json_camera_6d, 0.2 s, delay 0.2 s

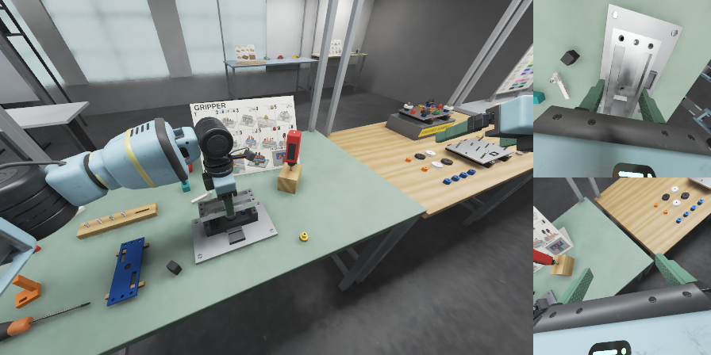R 423 -79 360, 10 8 99, 99 10 -11, 110. L -113 74 513, 0 76 65, 38 60 -71, 58. Base. Head 0 40. Camera 487, 0 -76 -64
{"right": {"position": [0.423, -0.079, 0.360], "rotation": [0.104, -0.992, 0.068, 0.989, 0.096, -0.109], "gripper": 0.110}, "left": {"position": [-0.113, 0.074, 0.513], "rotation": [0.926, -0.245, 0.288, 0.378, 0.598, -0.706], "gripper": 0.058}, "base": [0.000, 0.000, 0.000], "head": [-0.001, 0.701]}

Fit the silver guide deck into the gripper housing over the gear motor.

{"right": {"position": [0.423, -0.079, 0.360], "rotation": [0.104, -0.992, 0.068, 0.989, 0.096, -0.109], "gripper": 0.110}, "left": {"position": [-0.113, 0.080, 0.519], "rotation": [0.925, -0.245, 0.289, 0.379, 0.599, -0.706], "gripper": 0.048}, "base": [0.000, 0.000, 0.000], "head": [0.001, 0.702]}
